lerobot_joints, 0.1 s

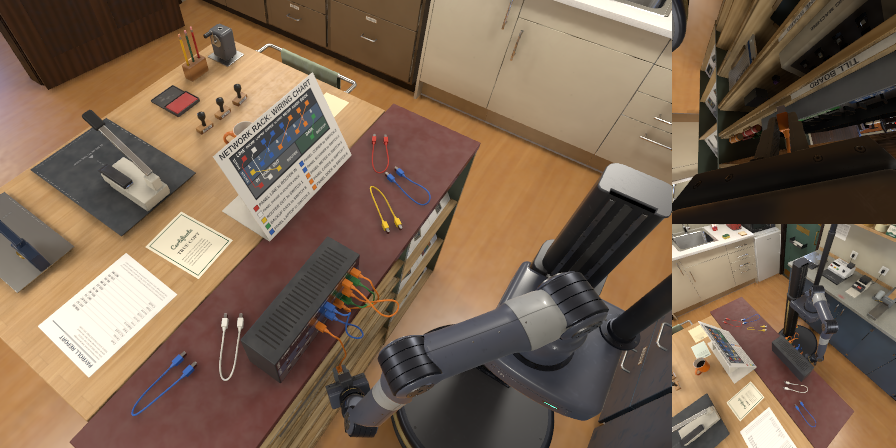R joints 34 93 68 108 -55 -26, 319 -386 676, -48 -61 -63, 80 -59 -4, 15. Torso joints 583. Base. Camera 673 -162 2005, -48 -33 -82, -57 82 0
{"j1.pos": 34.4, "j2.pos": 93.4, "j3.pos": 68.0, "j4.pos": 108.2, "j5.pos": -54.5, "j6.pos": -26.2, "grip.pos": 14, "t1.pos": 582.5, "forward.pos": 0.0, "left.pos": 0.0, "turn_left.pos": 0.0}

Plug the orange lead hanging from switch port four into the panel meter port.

{"j1.pos": 34.2, "j2.pos": 93.2, "j3.pos": 68.4, "j4.pos": 108.3, "j5.pos": -54.5, "j6.pos": -26.0, "grip.pos": 0, "t1.pos": 582.5, "forward.pos": 0.0, "left.pos": -0.2, "turn_left.pos": 0.0}
